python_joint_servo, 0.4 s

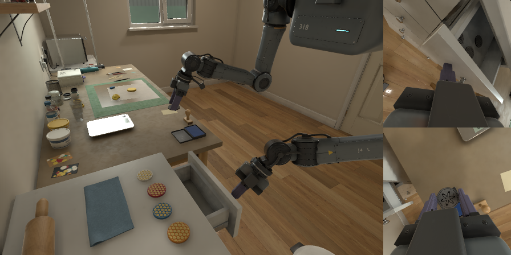R joints -1 2 13 114 -2 -90 8, 477 -362 171, 37 -13 -92, -32 -95 0, 54. L joints 7 25 -51 93 11 -47 82, 489 106 27, 65 -12 -75, 39 -79 47, 0. Torso joints 589. Base. Camera 836 465 572, -42 -76 -50, -88 48 1
right.servo_j([-0.026, 0.038, 0.227, 1.982, -0.039, -1.564, 0.142])
right.gripper.move(0.054)
left.servo_j([0.129, 0.441, -0.887, 1.617, 0.199, -0.813, 1.431])
left.gripper.move(0.000)
torso.move(0.589)
base.move(0.000, 0.000, 0.000)

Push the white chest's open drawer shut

right.servo_j([-0.024, 0.037, 0.228, 1.980, -0.039, -1.563, 0.141])
right.gripper.move(0.046)
left.servo_j([0.288, 0.322, -0.804, 1.369, 0.036, -0.750, 1.466])
